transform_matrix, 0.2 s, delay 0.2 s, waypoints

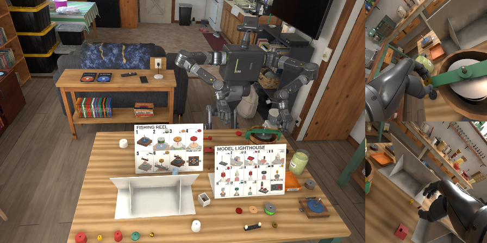R 521 -255 283, 14 1 -99, 98 10 14, 41, tips 15 19 124, 24 75 125, 6 75 125, -10 40 66, -21 40 59. L 531 139 209, 2 1 -100, -99 -13 -2, 19, tips 17 -29 124, 24 -62 125, 6 -63 125, -10 -41 58, -21 -40 52. Base. Camera 1710 -743 1161, -80 15 -58, 14 99 6
right matrix: -0.104 0.984 0.143 0.521 0.995 0.104 0.012 -0.255 -0.003 0.143 -0.990 0.283; gripper: 0.041; thumb: 0.015 0.019 0.124; index: 0.024 0.075 0.125; middle: 0.006 0.075 0.125; ring: -0.010 0.040 0.066; little: -0.021 0.040 0.059
left matrix: 0.133 -0.991 0.015 0.531 -0.991 -0.132 0.010 0.139 -0.008 -0.016 -1.000 0.209; gripper: 0.019; thumb: 0.017 -0.029 0.124; index: 0.024 -0.062 0.125; middle: 0.006 -0.063 0.125; ring: -0.010 -0.041 0.058; little: -0.021 -0.040 0.052
base: 0.000 0.000 0.000

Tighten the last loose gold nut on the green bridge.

right matrix: -0.104 0.984 0.143 0.522 0.995 0.104 0.012 -0.254 -0.003 0.144 -0.990 0.283
left matrix: -0.529 -0.848 0.012 0.530 -0.848 0.529 -0.003 0.140 -0.004 -0.012 -1.000 0.208; gripper: 0.005; thumb: 0.015 -0.038 0.121; index: 0.023 -0.058 0.124; middle: 0.006 -0.058 0.123; little: -0.021 -0.042 0.051
base: 0.000 0.001 0.000
